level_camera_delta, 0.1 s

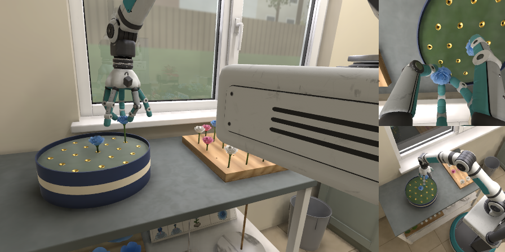R -206 173 690, -3 100 -3, -86 -1 51, 37, tips 0 -26 147, 89 -29 145, 15 22 147, -16 22 147, -89 -29 145. Base. Camera 347, 1 28 96, 100 -3 0

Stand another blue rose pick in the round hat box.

R500501500500500500485t501508497i500500500m496493497r503496498l500500500
